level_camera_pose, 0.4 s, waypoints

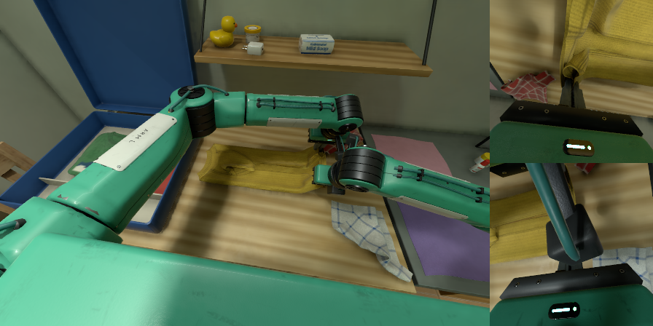R 243 478 303, 6 90 43, 99 0 -15, 2. L 262 476 450, 5 94 34, -99 0 15, 3. Base. Head 9 52. Camera 561, 0 79 62, 100 0 0
R561620326506590543599500485002 L566619362505594534401500515003 B500500500 E500500

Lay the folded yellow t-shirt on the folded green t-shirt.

R526598328513582556599495485000 L532598365512587548401505515000 E499500
